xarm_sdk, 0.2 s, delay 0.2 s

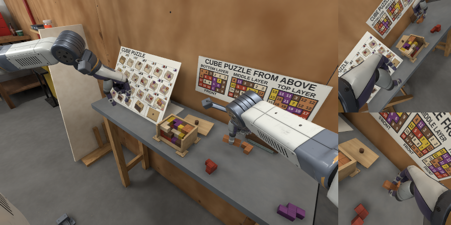R 675 -115 88, 1 0 -100, 98 17 0, 7, tips 15 30 125, 15 60 126, 6 44 66, -9 41 59, -21 40 54. L 480 250 193, 0 0 -100, -94 34 0, 17, tips 15 -24 125, 16 -69 125, 6 -44 74, -10 -40 66, -21 -39 60. Camera 198 -224 516, 62 53 -59, 65 -76 0
right.set_servo_cartesian([674.8, -114.8, 88.3, 179.7, 0.2, 99.9])
right.set_gripper_position(63)
right.move_thumb(15.3, 30.1, 124.7)
right.move_index(15.5, 60.3, 125.6)
right.move_middle(6.5, 44.1, 66.4)
right.move_ring(-9.5, 40.8, 59.4)
right.move_little(-21.4, 40.5, 53.9)
left.set_servo_cartesian([480.1, 250.0, 192.7, -180.0, -0.2, -110.0])
left.set_gripper_position(152)
left.move_thumb(15.4, -24.2, 124.6)
left.move_index(15.5, -69.2, 125.4)
left.move_middle(6.5, -43.5, 74.3)
left.move_ring(-10.0, -39.8, 66.2)
left.move_little(-21.0, -39.3, 59.8)

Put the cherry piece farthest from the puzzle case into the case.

right.set_servo_cartesian([620.7, -8.8, 107.8, 180.0, 0.0, 93.4])
right.set_gripper_position(0)
right.move_thumb(16.0, 39.4, 122.6)
right.move_index(16.7, 52.4, 123.7)
right.move_middle(6.4, 44.1, 65.8)
right.move_ring(-10.4, 41.7, 58.5)
right.move_little(-21.1, 40.5, 53.7)
left.set_servo_cartesian([480.1, 250.2, 192.8, -179.9, -0.2, -110.0])
left.set_gripper_position(154)
left.move_thumb(15.5, -24.0, 124.6)
left.move_index(15.4, -69.0, 125.4)
left.move_middle(5.7, -43.6, 74.4)
left.move_little(-21.6, -39.1, 59.1)
